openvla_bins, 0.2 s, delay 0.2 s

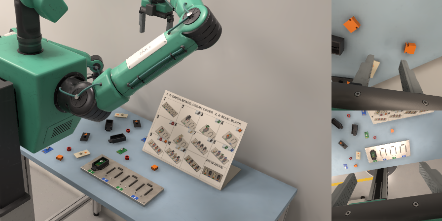R -40 -284 1532, -8 87 49, 80 35 -48, 110. L -320 -55 2160, 12 85 52, -14 -50 85, 44. Base. Camera 1126, 8 -87 -49

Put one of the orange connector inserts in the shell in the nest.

128 128 128 128 128 128 255 127 133 138 127 126 126 103 128 128 128
